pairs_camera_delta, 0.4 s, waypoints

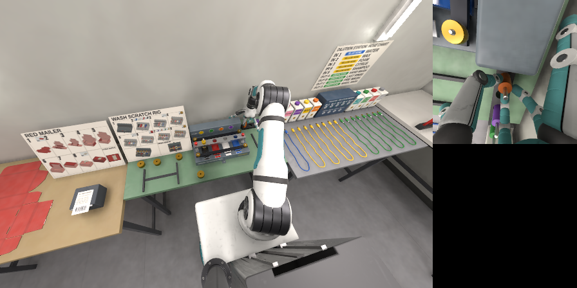R 214 -159 1070, -9 59 80, 49 -67 55, 24, tips 0 -19 147, 113 -37 129, 12 17 147, -12 17 147, -113 -36 129. Base. Head -14 54. Camera 837, 0 -58 -81

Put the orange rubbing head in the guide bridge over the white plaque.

position x=+0 y=+1 z=+1 rotation rx=-0.4 ry=+0.3 rz=+0.4 grip=-18 thumb thumb_x=+0 thumb_y=+15 thumb_z=-8 index index_x=-6 index_y=+2 index_z=+5 middle middle_x=-8 middle_y=-12 middle_z=-7 ring ring_x=+8 ring_y=-11 ring_z=-7 little little_x=+6 little_y=+1 little_z=+5 | base forward=+0 left=+0 turn_left=+0.0
